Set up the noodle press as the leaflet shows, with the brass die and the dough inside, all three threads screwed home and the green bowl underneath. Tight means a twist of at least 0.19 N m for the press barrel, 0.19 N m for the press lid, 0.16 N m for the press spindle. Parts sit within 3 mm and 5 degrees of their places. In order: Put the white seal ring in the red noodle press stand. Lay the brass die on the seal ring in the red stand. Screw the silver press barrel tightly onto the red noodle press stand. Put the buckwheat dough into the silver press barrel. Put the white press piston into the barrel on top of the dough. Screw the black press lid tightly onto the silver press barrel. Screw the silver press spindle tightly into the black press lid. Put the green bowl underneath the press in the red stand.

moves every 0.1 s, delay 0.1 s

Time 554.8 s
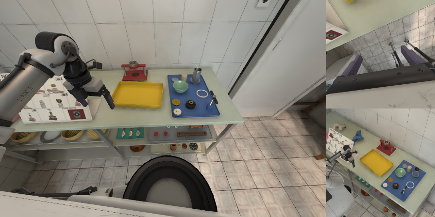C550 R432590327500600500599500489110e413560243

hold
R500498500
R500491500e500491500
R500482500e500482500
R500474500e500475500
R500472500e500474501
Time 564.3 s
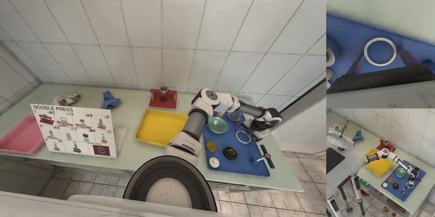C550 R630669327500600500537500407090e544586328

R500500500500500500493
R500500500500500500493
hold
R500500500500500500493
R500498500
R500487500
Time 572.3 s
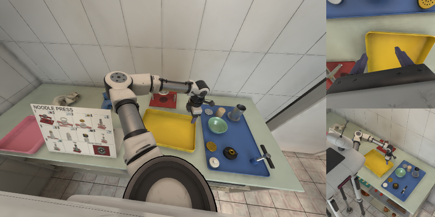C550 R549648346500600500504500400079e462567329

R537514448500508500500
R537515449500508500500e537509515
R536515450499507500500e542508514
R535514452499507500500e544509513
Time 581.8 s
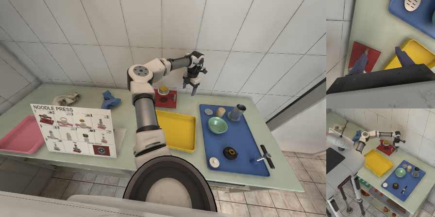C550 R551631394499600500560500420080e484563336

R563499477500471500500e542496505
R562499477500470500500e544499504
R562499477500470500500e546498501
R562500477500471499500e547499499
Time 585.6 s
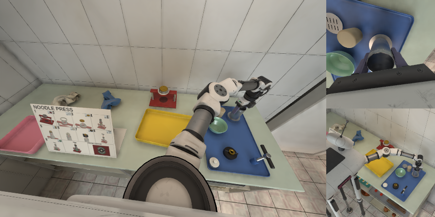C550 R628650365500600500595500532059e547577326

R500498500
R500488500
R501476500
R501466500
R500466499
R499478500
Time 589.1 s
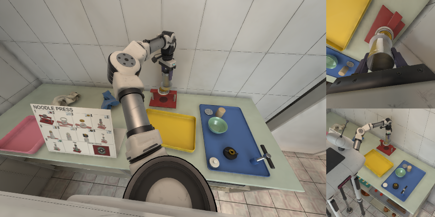C550 R502613411500600500432500573059e469550328

R495513502500497501500
R499504500
hold
hold
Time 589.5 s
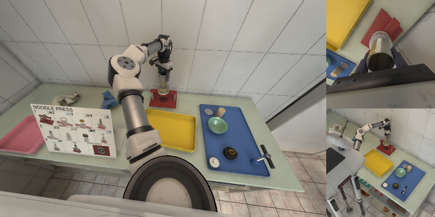C550 R501617412499600500430500571059e468552328

hold
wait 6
R500501499
R500503499
R499505499
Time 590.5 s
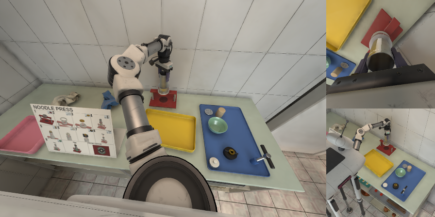C550 R501617412499600500430500572059e468552328

R499505500
R500506500
R501506500
R501504500
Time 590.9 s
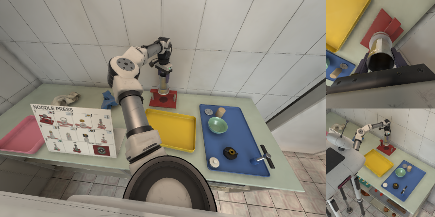C550 R501620412499600500430500572059e467554329

R500502500
hold
hold
R501500500500524500500
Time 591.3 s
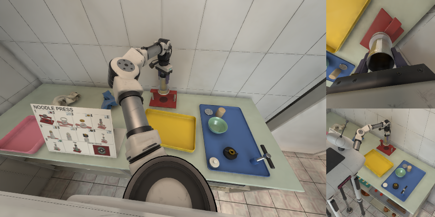C550 R501621412499600500430500571059e467554329

R501501500500548499500e497505500
R501501500500562499500
R501501500500562499500e497506500
R501501500500562500500
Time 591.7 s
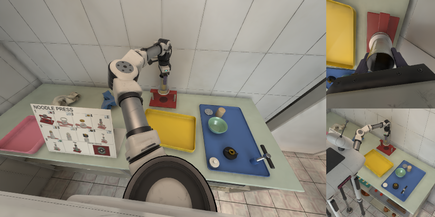C550 R500621412500600500496500600059e466557329

R500501500500562500500e497507501
R500500500500562500500
R500500500500562500500e498506501
R500500500500562500500
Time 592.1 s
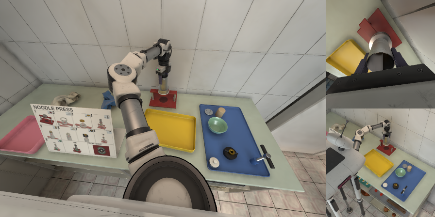C550 R500621412500600500573500568059e465559329

R500500500499562500500e500505501
R501500500499562500500
R501500500499562500500e501505501
R500500500500562500500
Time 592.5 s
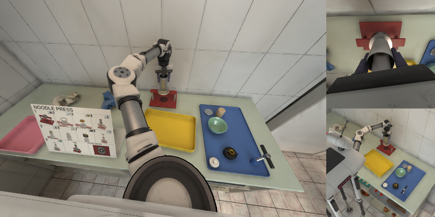C550 R501621412500600500599500488059e464562329

R500500500500562500500e500503501
R500500500500561500500
R500500500500561500500e500503501
R500500500500562500500
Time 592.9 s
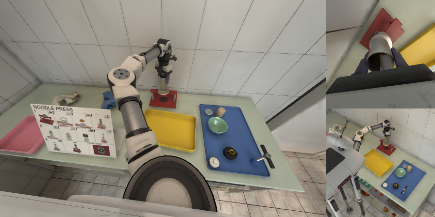C550 R501621412500600500556500417059e464564330

R500500500500562500500e500504501
R500500500500562500500
R500500500500562500500e501503502
R500500500500562500500
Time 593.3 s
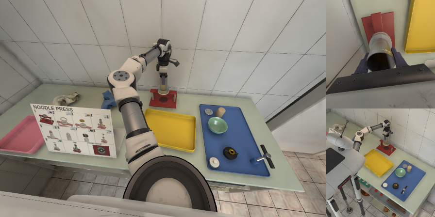C550 R501621412500600500473500404059e463566330

R500500500500558500500e500501500
R501500500500544500500
R501501500500527500515
R501501500500512500512
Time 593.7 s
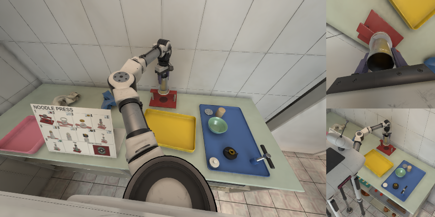C550 R501622412500600500422500438059e463567330

hold
hold
hold
R499500500
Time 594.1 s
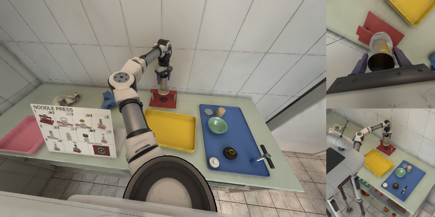C550 R501622412500600500420500440071e463567330

hold
hold
hold
R500500500500477500500
R500500500500455500500e500496499
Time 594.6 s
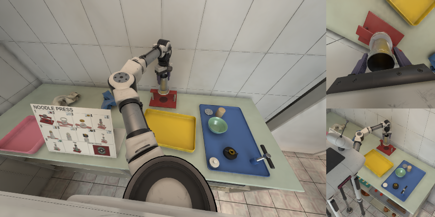C550 R501622412500600500421500439071e463567330

R500500500500442500500
R500499500500442500500e501494500
R500500500500441500500
R500500500500441500500e501495500
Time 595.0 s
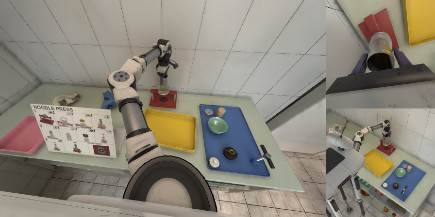C550 R501622412500600500487500401071e463565330

R500500500500442500500
R500500500500442500500e501495500
R500500500500442500500
R500500500500441500500e502495501
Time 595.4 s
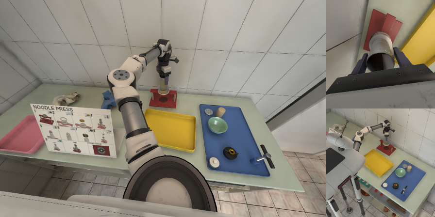C550 R501622412500600500563500422071e464563330

R500500500500441500500
R500499500500441500500e502494500
R500499500500442500500
R500500500500442500500e502493499
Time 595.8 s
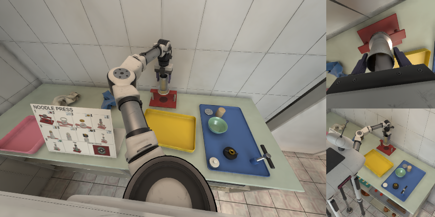C550 R501622412500600500600500493071e464562329

R500501499500441500500
R500500500500441500500e502493499
R500499500500442499500
R500499500500442499500e503493501
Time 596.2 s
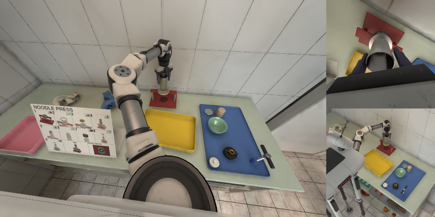C550 R501622412500600500573500568071e465559329

R500500500500441500500
R500500500500444500500
R500500500500458500500e502496500
R499500500500474500493
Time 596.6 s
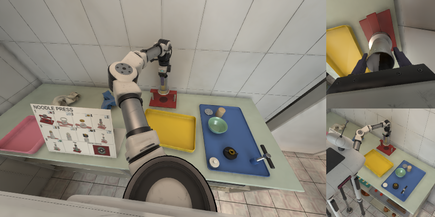C550 R501622412500600500504500600071e466557329

R500499500500488500500
R500500500
hold
R500501500500501500493
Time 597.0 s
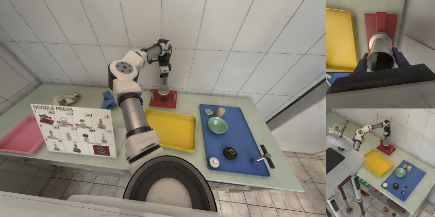C550 R501622412500600500488500599064e466557329

hold
R500500500500500500493
hold
R500500500500500500493
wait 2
R500500500500523500500
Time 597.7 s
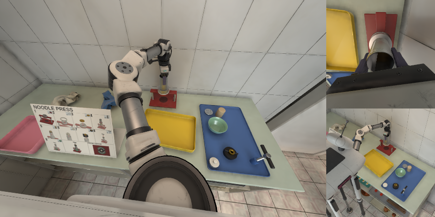C550 R501622412500600500488500599059e466557329

R500500500500546500500e498504500
R500500500500558500500
R500500500500558500500e499504501
R500500500500558500500
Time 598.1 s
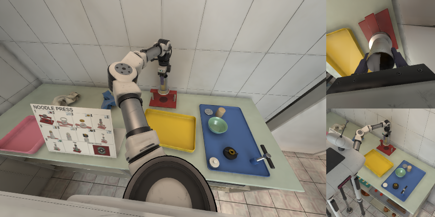C550 R501622412500600500547500588059e465559329

R500500500500559500500
R500500500500559500500e499504501
R500500500500559500500
R500500501500558500500
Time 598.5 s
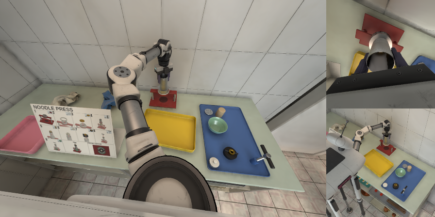C550 R501622412500600500596500526059e464561329

R500500501500558500500e500505501
R501500501500559500500
R501501501500559500500e500503500
R501500500500559500500
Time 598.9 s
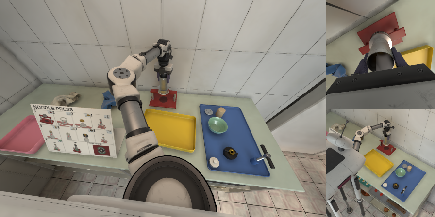C550 R501622412500600500585500448059e464563330

R501500500500559500500
R501500500500559500500e500504501
R501500500500558500500
R501500500500558500500e501503502
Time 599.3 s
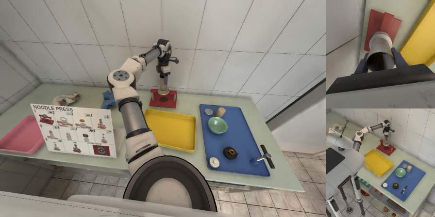C550 R501622412500600500520500402059e463565330

R501500500500559500500
R501500500500559500500e501503502
R501500500500556500500
R501500500500542500500e501500501
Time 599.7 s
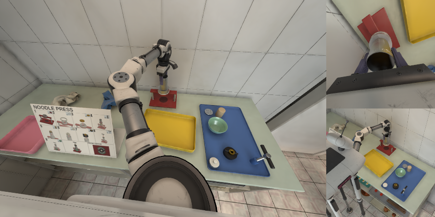C550 R501622412500600500443500418059e463567330

R501500500500526500515
R501500500500512500511
hold
hold
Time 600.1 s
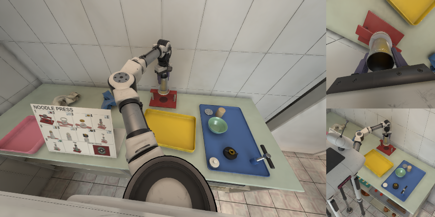C550 R501622412500600500419500442059e463567330

hold
hold
R499500500500496500500
R499500500500477500500
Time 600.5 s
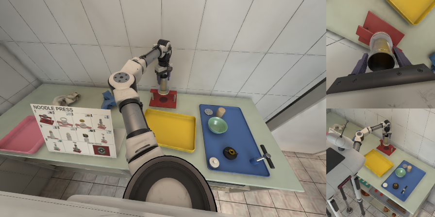C550 R501622412500600500419500441070e463567330

R500500500500456500500e500496499
R500500500500444500500
R500500500500442500500e501495500
R500501499500442500500
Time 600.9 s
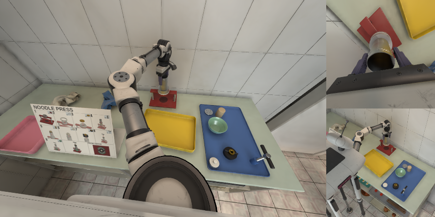C550 R501622412500600500466500406070e463566330

R500500500500442500500e501495500
R500500500500442500500
R500499500500442500500e502496501
R500500499500441500500
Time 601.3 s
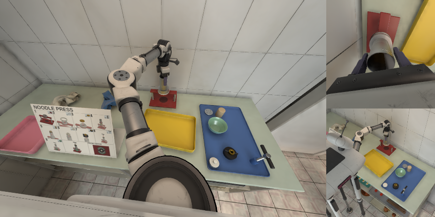C550 R501622412500600500544500410070e464565330

R500499500500441500500e502494500
R500500500500442500500
R500500500500442500500e502494500
R500501500500442500500
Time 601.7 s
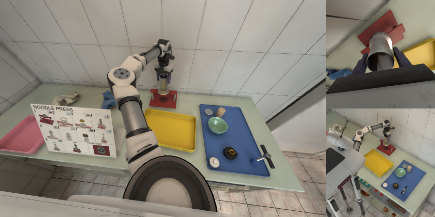C550 R501622412500600500596500471070e464562329

R500500501500441500500e502494499
R500500500500441500500
R500499500500442500500e502493499
R500500500500442500500
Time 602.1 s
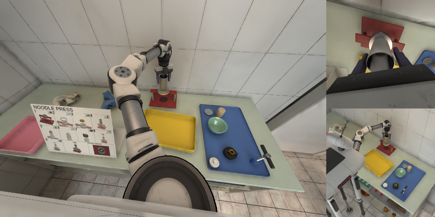C550 R501622412500600500587500550070e465560329

R500500500500442500500e502493499
R500500500500442500500
R500500500500444500500
R500500500500458500500e501496498
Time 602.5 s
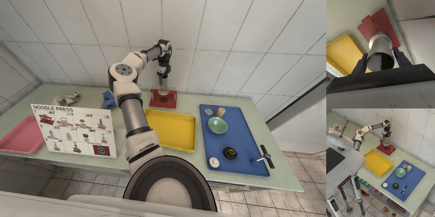C550 R501622412500600500524500597070e466559329

R500500500500474500493
R500500500500488500500
hold
hold
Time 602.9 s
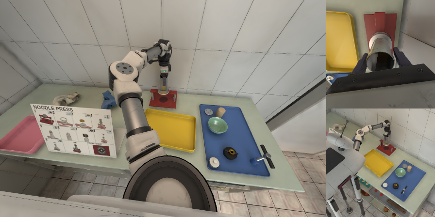C550 R501622412500600500491500600070e466557329

R500500500501501500493
R500500500501501500493
R500500500500500500493
hold
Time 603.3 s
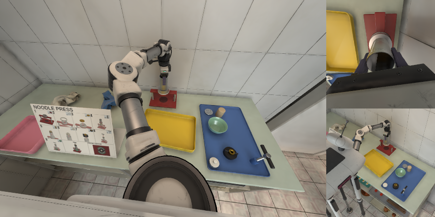C550 R501622412500600500491500600059e466557329

R500500500500500500493
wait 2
R500500500500523500500
R500500500500546500500e498504500
R500500500500559500500
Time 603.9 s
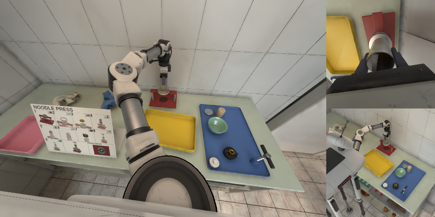C550 R501622412500600500521500598059e465558329

R500500500500559500500e499504501
R500500500500559500500
R500500500500559500500e499504501
R500500500500559500500
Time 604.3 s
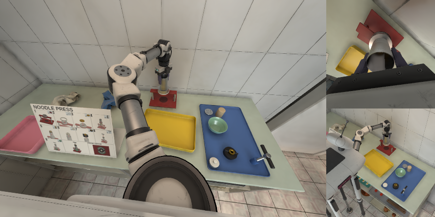C550 R501622412500600500586500551059e464561329

R500500500500560500500e499504501
R500500501500560500500
R501500501500559500500
R501500501500559500500e501505502
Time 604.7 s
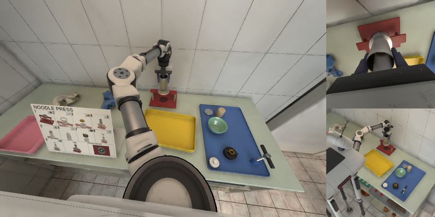C550 R501623412500600500596500471059e464563330

R501500501500559500500
R501500500500560500500e501503502
R501500500500560500500
R501500500500560500500e501503502
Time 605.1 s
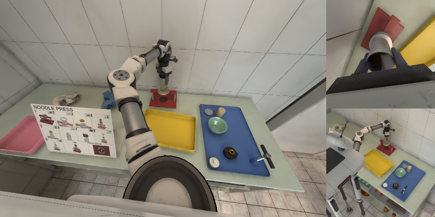C550 R501622412500600500544500410059e463565330

R501500500500559500500
R501500500500559500500e500502500
R501500500500558500500
R501500500500549500500
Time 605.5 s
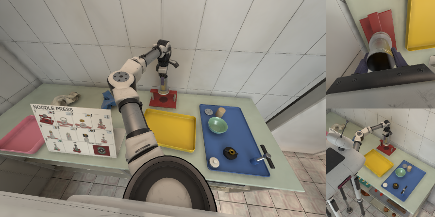C550 R501623412500600500465500406059e463566330

R501500500500536500500e501501501
R501500500500521500500
hold
R500500500500504500500
